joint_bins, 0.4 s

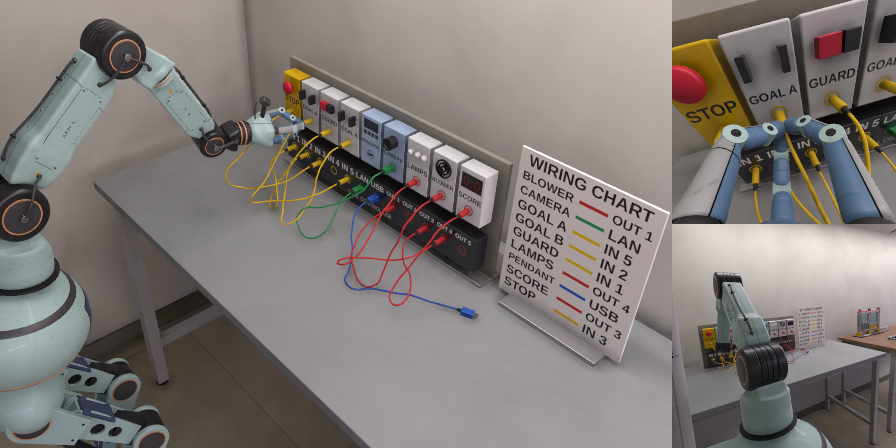R joints -9 33 109 15 -54 123, 688 67 184, 99 -5 -14, -13 -73 -67, 0, tips 0 -6 143, 8 3 144, -8 0 144. Torso joints 230. Base. Camera -138 -1333 1044, 45 67 -59, 83 -56 -1

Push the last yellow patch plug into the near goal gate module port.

128 128 128 128 128 128 61 128 101 138 156 144 143 99 145 143 128 128 128 128
